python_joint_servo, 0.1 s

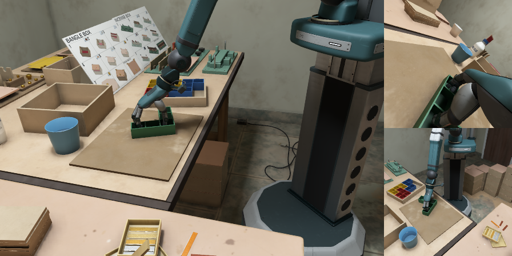R joints 19 65 90 -10 2, 645 -184 43, -3 3 -100, 94 -35 -4, 68, tips 15 5 124, 21 88 125, 4 89 125. Torso joints 749. Base. Camera 982 706 555, -42 -76 -49, -87 50 -3
arm.servo_j([0.331, 1.138, 1.570, -0.175, 0.030])
arm.gripper.move(0.068)
arm.move_thumb(0.015, 0.005, 0.124)
arm.move_index(0.021, 0.088, 0.125)
arm.move_middle(0.004, 0.089, 0.125)
torso.move(0.749)
base.move(0.000, 0.000, 0.000)

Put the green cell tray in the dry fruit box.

arm.servo_j([0.333, 1.158, 1.559, -0.187, 0.029])
arm.gripper.move(0.069)
arm.move_thumb(0.015, 0.005, 0.125)
arm.move_index(0.021, 0.089, 0.125)
